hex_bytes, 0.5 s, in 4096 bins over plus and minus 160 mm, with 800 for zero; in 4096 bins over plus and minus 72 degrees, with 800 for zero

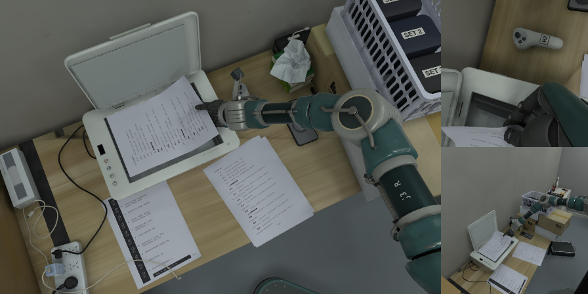R -38 981 468, -84 49 26, 55 76 35, 0, tips 14 40 125, 22 51 126, 3 49 126, -13 47 122, -28 49 109. Camera 1913, 2 94 33, 100 -2 0

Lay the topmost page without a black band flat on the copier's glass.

7837B67DE7EE8077F4FFF7F677182C8058878298018768188078437F97F4870808
